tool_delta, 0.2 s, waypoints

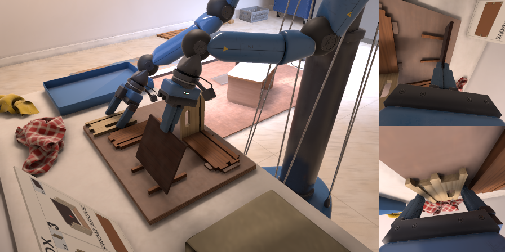R -270 581 905, -55 75 -38, 57 0 -82, 89. L -62 450 659, -35 90 -25, -75 -43 -50, 5. Base. Camera 617, 0 56 83, 100 1 0

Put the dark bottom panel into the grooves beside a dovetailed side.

R500500500500500500490 L500509498511500500495 B500500500
